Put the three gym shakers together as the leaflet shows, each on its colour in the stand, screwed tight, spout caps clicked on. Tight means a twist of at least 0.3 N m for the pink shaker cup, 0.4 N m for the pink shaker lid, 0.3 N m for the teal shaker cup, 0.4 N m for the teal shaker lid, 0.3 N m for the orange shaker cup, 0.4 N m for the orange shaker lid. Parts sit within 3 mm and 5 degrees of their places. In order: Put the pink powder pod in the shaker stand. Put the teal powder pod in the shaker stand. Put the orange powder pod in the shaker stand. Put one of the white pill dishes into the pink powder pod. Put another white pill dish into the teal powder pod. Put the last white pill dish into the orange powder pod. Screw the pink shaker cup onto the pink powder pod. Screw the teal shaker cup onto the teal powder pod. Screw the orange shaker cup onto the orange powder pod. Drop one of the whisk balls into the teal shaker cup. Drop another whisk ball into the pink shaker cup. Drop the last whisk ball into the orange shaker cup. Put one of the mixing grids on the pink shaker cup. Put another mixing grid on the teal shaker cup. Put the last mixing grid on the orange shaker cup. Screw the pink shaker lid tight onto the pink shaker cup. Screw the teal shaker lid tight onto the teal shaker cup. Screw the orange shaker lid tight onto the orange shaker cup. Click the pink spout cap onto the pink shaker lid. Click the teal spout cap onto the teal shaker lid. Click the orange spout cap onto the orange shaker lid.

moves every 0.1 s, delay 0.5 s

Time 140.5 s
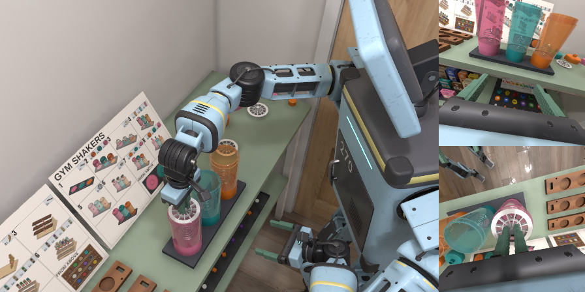C548 R478729401500600500450500413010e520674465 L535765400417531546548500588096e561722305

hold
R500494500
R500483500
R500475500
R500474500
R500481500 L500500500
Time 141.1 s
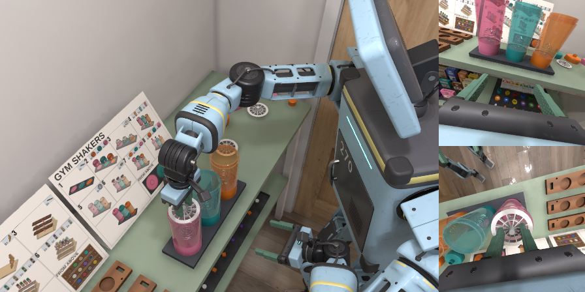C548 R478730401500600500450500413032e520674465 L535765400417531546548500588096e561722305

R500490500
hold
hold
B501502496
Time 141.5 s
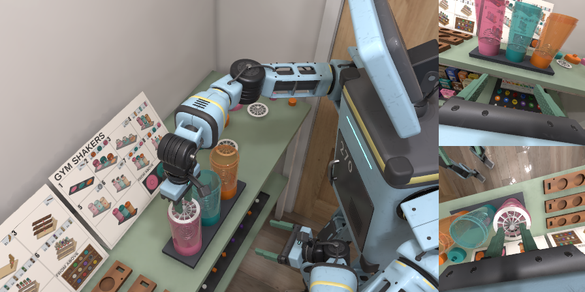C548 R478723401500600500450500413032e520670465 L535765400417531546548500588096e560722305

B502507483
B504514465
B507521450
B509525440
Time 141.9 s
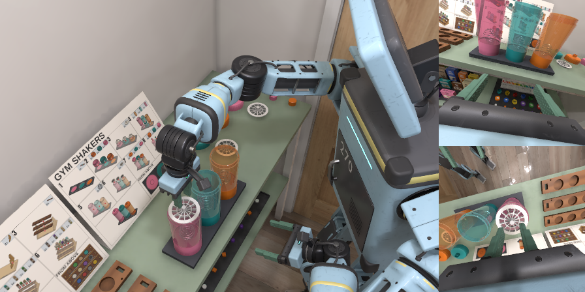C548 R478718401500600500450500413032e521668465 L535765400417531546548500588096e561722305

B510526436
B509525438
B508522447
B505516461
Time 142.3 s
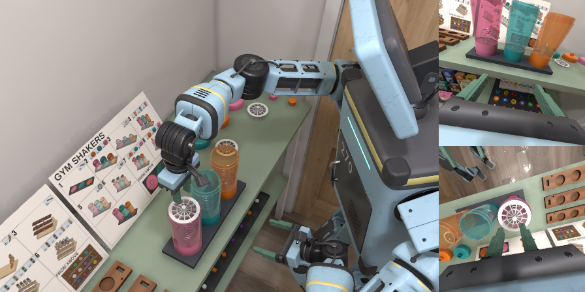C548 R477718405500600500445500416032e523668466 L534764401419531550552500585096e554722305

B503508478
hold
hold
hold
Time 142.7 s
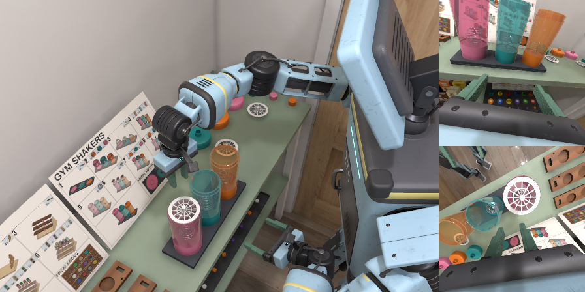C548 R474718418500600500431500428032e531668471 L529765404429531564567500574096e532722306

hold
hold
hold
hold
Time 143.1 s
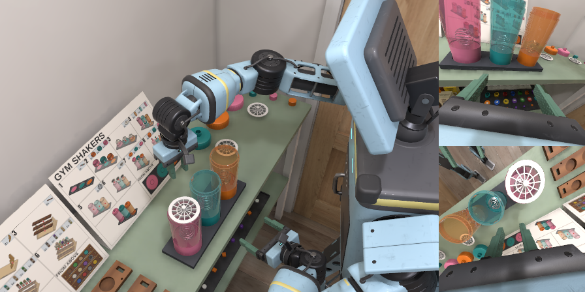C548 R474718424500600500426500433032e534668472 L528765405435531569573500569096e523722307

R501506512
R502513525
R504522541
R507528551
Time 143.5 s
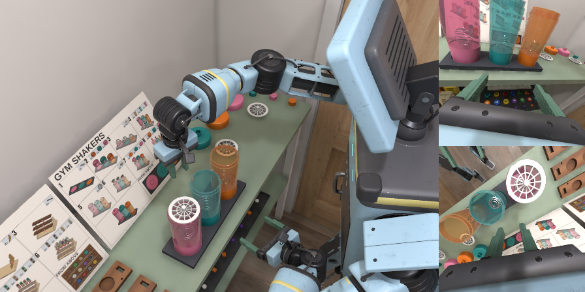C548 R474718424500600500426500433032e534668472 L528765406435531569572500569096e523722308

R511532557
R515533558
R518533556
R521534556
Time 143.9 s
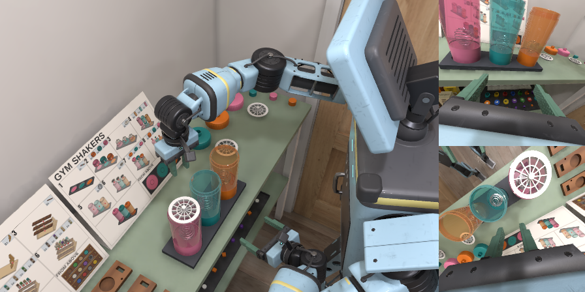C548 R474721429500600501426500433032e535669477 L528765406435531569572500569096e523722308

R525534555
R528533554
R531532551
R535533548
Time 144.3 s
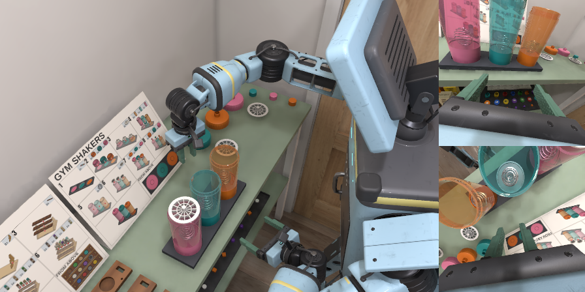C548 R479734452500600500426500433032e541676497 L528765406435531569573500569096e523722308

R536533545e538509529
R535532540e535507524
R528526530
R519520519
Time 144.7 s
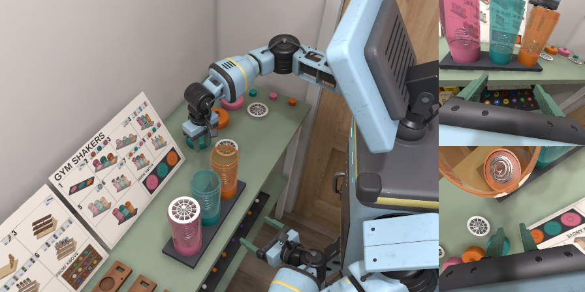C548 R489749476500600500426500433032e554682515 L528765406435531569573500569096e523722308

R508510509
hold
R500500500
hold
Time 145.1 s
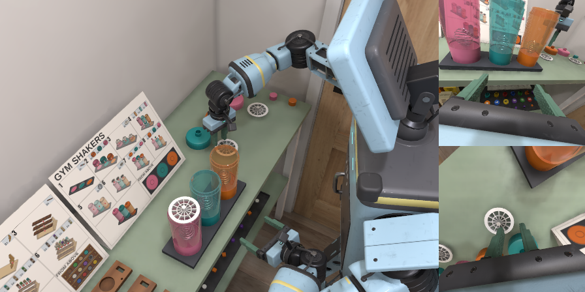C548 R504762496499600500426500433032e571687528 L528764406435531569573500569096e523721308

hold
hold
R500505500
R500511500
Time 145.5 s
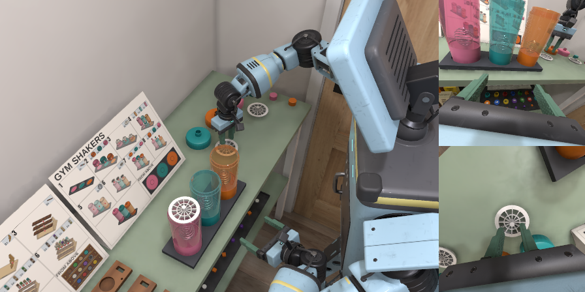C548 R509768501500600500426500433032e575689531 L528764406435531569572500569096e523722308

R500518500
R499520500
R499514500
hold
R500500500
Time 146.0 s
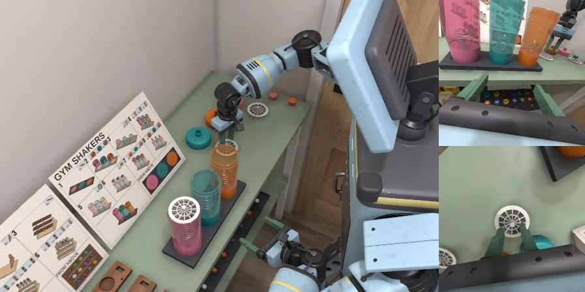C548 R509769501500600500426500433032e575689531 L528764406435531569572500569096e523722308

hold
R500500500500500500467
hold
hold
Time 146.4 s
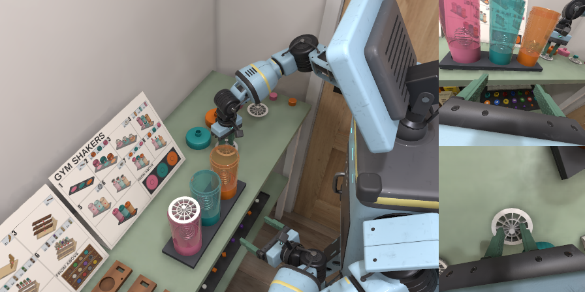C548 R508776501500600500426500433032e574692529 L528764406435531569572500569096e523722308

R500500500
R500498500
R500488500
R500474500
R500458500
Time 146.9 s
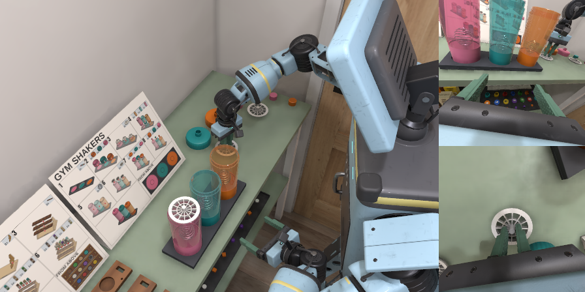C548 R509776501500600500426500433011e574692529 L528765406435531569572500569096e523722308

R500446499
R499438498e505474504
R498435495e501472502
R497436488
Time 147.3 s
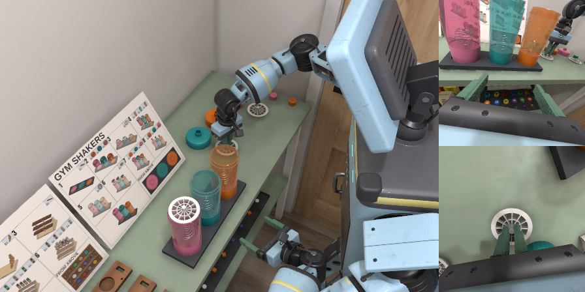C548 R509774501500600500426500433010e574691530 L528765406435531569572500569096e523722308

R495440479
R492445466
R490456455
R487470446
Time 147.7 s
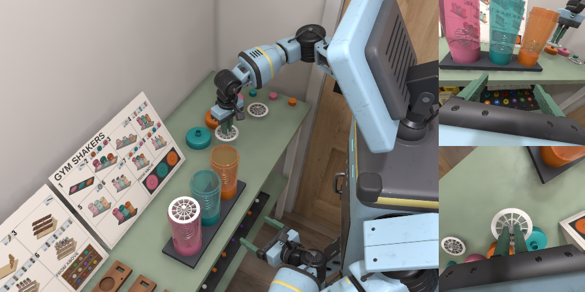C548 R508752500499600500426500433010e577683532 L528764406435531569572500569096e523722308

R485483440e464486470
R485495437e462490466
R485501436e463494462
R485507435
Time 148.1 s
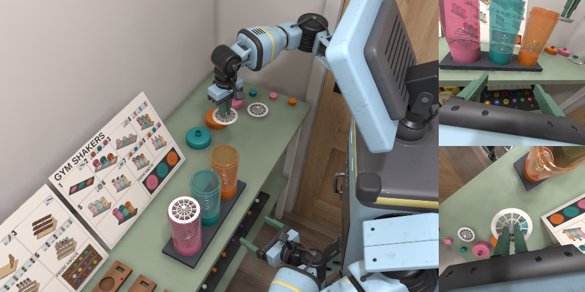C548 R506726492500600500426500433010e573673530 L528764406434531569572500569096e523722308

R484506436
R486510439
R488510443
R491510456
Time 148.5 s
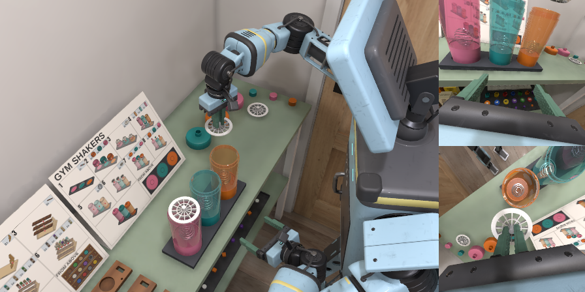C548 R501717467500600501426500433010e558667517 L528764406435531569572500569096e523722308

R494510471
R497507486
R499502496
hold
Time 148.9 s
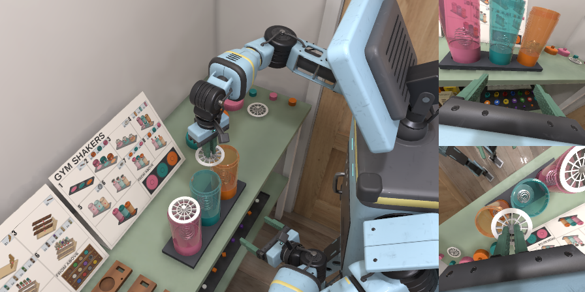C548 R494720439500600501426501433010e543667498 L528765406435531569572500569096e523722308

hold
hold
R500503501
R500506502
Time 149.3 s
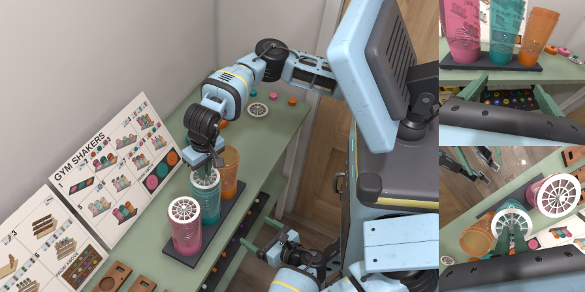C548 R492724425500600501426500433010e538669487 L528765406435531569572500569096e523722308

R500509501
R500509500
R500509500
R500508500
hold
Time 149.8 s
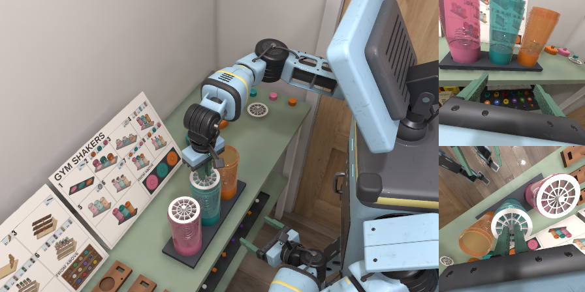C548 R492725425500600500426500433010e538669487 L528764406435531569572500569096e523722308

hold
R500502500500500500522
hold
hold
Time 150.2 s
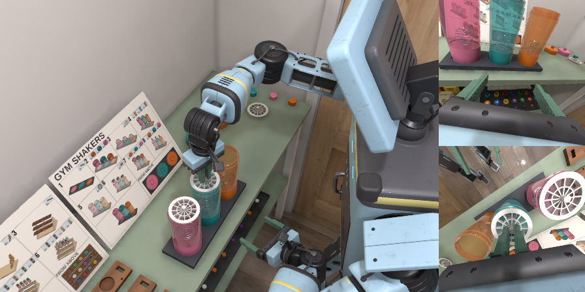C548 R492728425500600500426500433010e538671487 L528765406435531569572500569096e523722308

hold
R500497500
R500487501
R501476504
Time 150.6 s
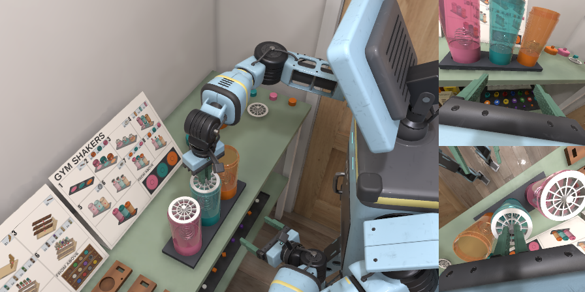C548 R492729425500600500426500433013e538672487 L528765406435531569572500569096e523722308

R502471514
R503471525
R505480540
R508492553
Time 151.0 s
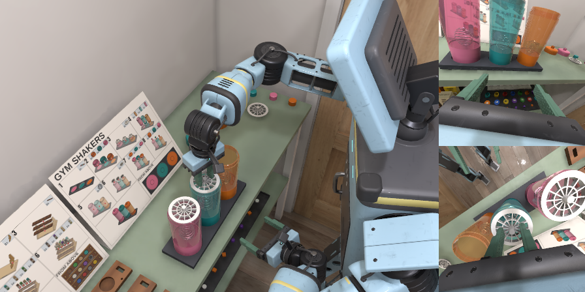C548 R492729425500600500426500433032e538672487 L528765406435531569572500569096e523722308

R511505560
R513513561
R515520561e533509542
R516522559
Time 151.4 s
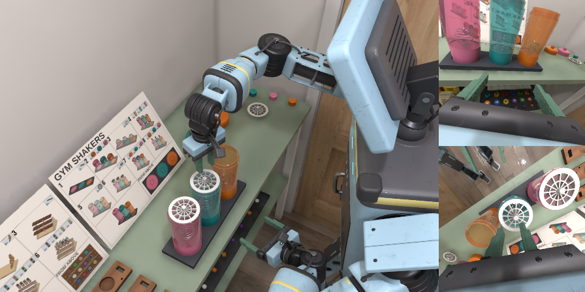C548 R492718431500600500426500433032e540666492 L528764406435531569572500569096e523722308

R517523558
R518524556
R519525557
R521525557
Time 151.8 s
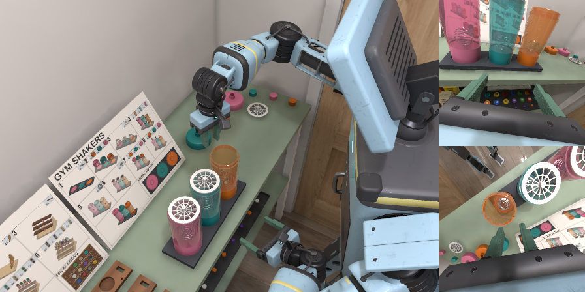C548 R497719456500600500426500433032e551668510 L528765406435531569573500569096e523722308

R523524556
R524523555e539507519
R525523554e539506516
R526524555e539508513
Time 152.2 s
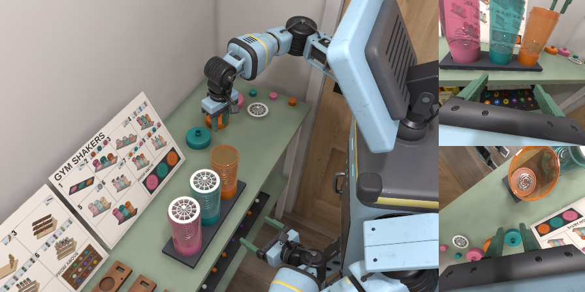C548 R504728480500600500426500433032e566673525 L528765406435531569573500569096e523722308

R527524554e537507510
R529526554
R530528552
R531528551
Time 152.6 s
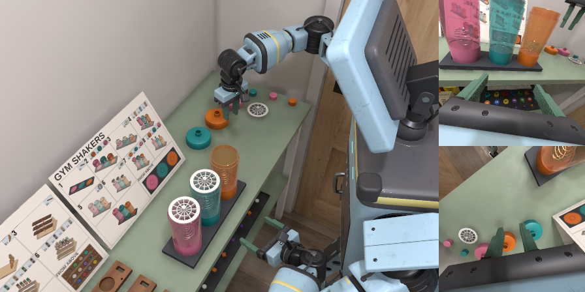C548 R514740508500600500426500433032e588679537 L528765406435531569573500569096e523722308

R530529546
R527529542
R520526531
R513521518
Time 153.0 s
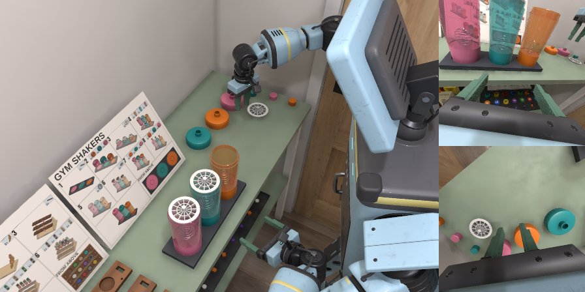C548 R525750528500600500426500433032e599681540 L528765406435531569573500569096e523722308

R506512508
hold
hold
hold
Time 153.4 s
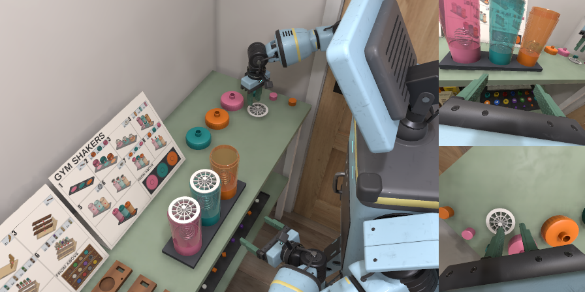C548 R537762549500600500426500433032e610684541 L528764406435531569573500569096e523722308

hold
R501502500
R502505500
R502509500
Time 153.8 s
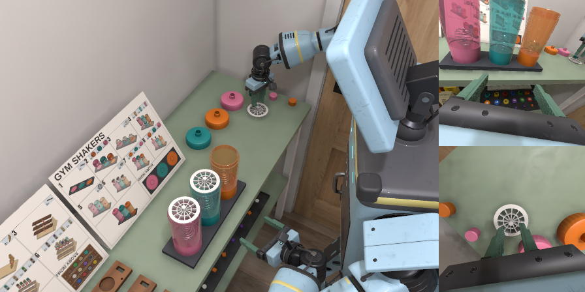C548 R541768554500600500426500433032e612685541 L528764406435531569572500569096e523722308

R501513500
R500516500
R500516500
R500511500
hold
